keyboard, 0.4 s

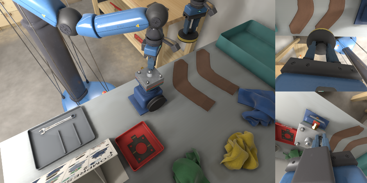R 63 508 498, 0 100 0, 35 0 94, 12. L 264 482 717, 0 100 0, -93 0 -37, 36. Base. Camera 1589, 0 82 57, 100 0 0

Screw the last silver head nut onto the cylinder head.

R> e15 x12 L> x36
